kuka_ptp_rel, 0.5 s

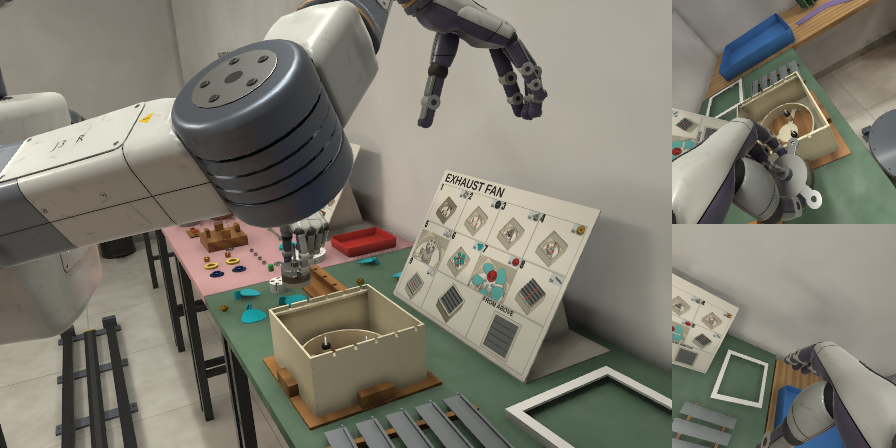R joints 101 29 -66 86 -114 99 -129, 623 -122 1260, 0 0 -100, 100 0 0, 96, tips 15 -12 123, 21 106 124, 4 106 125, -13 107 122, -28 104 102. L joints 23 63 -23 111 98 -77 -39, 427 273 951, -14 -5 -99, -33 94 0, 34, tips 15 -11 124, 16 -75 125, 6 -45 63, -10 -43 56, -22 -42 51. Torso joints 728. Base. Camera 353 -762 1346, 14 95 -29, 98 -17 -8

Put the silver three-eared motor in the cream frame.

R: PTP_REL {A1 0.02, A2 -0.05, A3 -0.01, A4 0.00, A5 -0.01, A6 0.03, A7 0.04}
L: PTP_REL {A1 13.79, A2 -17.62, A3 -11.35, A4 -4.37, A5 -10.89, A6 -4.68, A7 8.76}
L: GRIP(18.4)
L: SET_thumb({thumb_x 2.0, thumb_y -0.8, thumb_z -0.1})
